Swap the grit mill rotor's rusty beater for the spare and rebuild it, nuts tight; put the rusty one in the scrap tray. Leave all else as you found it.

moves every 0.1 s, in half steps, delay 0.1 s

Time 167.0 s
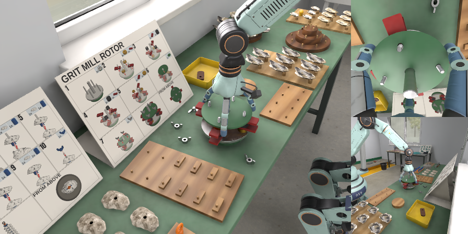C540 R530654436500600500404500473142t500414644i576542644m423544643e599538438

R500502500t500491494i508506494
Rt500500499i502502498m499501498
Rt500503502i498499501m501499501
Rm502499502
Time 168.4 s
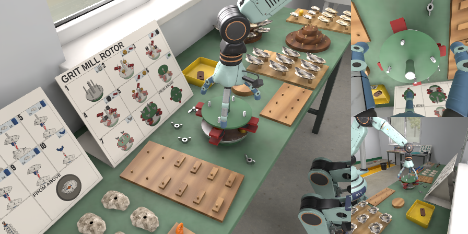C540 R530641436500600500404500473142t500406639i581547639m418547639e606533437

R500474500
R498492500
hold
hold
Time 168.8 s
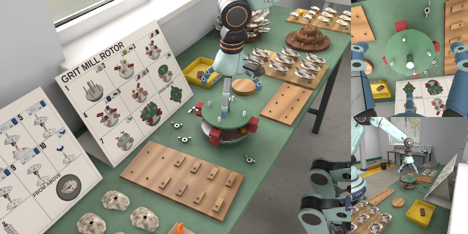C540 R530636436500600500404500473142t500406639i581547639m418547639e607532437

R495486509500488500500t500508505i494496505m507496505
R489474522500474500500t500512507i489494507m511493507
R483480543500452500500t500512507i489494507m511493507
R475494559500430500500t500509503i489494504m511494504
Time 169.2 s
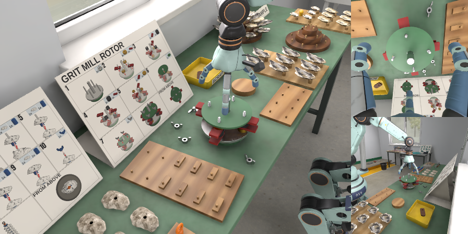C540 R528632441500600500411500455142t500416645i573542645m427542645e607533439

R469500568500418500500t500507501i491495502m509495502
R467500570500416500500t500506500i489493500m511494500
R467500572500418500500i490494500m510494500
R469500572502416500500t500504500i490494500m509495500
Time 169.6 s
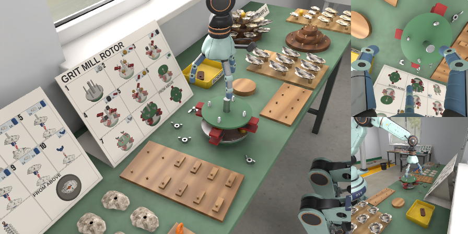C540 R521632456500600499453500412128t500424647i561535647m440535647e601538444

R470500574502416500500t500509500i490494500m510494500
R471504570500422502500t500510500i490494500m510494500
R476528553500440502500t500510500i490494500m510494500
R487554529500464500500t500509500i490494500m510494500
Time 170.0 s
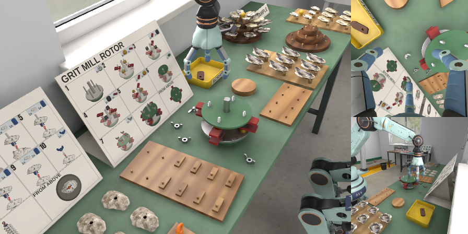C540 R515634471500600499506499400103t500434647i549528647m451528647e595545450

R494568511502482500500t500508500i490494500m510494500
R496572503t500509500i490494500m510494500
R500572498t500509500i489494500m510494500
R500570500t500510500i495498500m504498500
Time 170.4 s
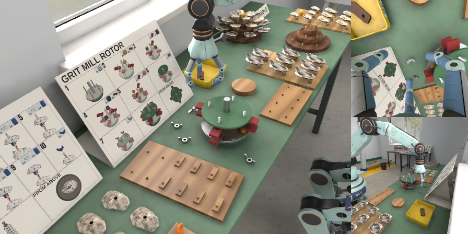C540 R514650472501600500515500401079t500445647i538521647m462522647e590551452

R500558500t500510500i495498500m505497500
R500544500t500511500
R500522500i499499500m501500500
Rt500507499i489493497m511494497
